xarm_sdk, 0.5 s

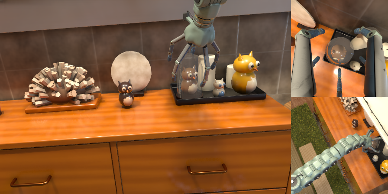R 695 -474 934, 44 -31 -84, -89 -28 -36, 155, tips 0 -84 192, 79 -26 192, 49 68 192, -49 68 192, -79 -26 192. Camera 222 229 1152, 67 -65 -36, -72 -69 -7
arm.set_servo_cartesian([695.2, -473.7, 934.1, -156.9, -23.7, -82.0])
arm.set_gripper_position(723)
arm.move_thumb(0.0, -83.7, 191.6)
arm.move_index(79.1, -25.7, 191.6)
arm.move_middle(49.2, 67.7, 191.6)
arm.move_ring(-49.3, 67.8, 191.6)
arm.move_little(-79.0, -25.7, 191.7)

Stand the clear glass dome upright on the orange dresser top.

arm.set_servo_cartesian([696.7, -474.7, 914.6, -156.6, -24.0, -82.1])
arm.set_gripper_position(722)
arm.move_index(79.3, -25.6, 191.6)
arm.move_middle(49.2, 68.0, 191.6)
arm.move_ring(-49.3, 68.0, 191.6)
arm.move_little(-79.3, -25.6, 191.6)
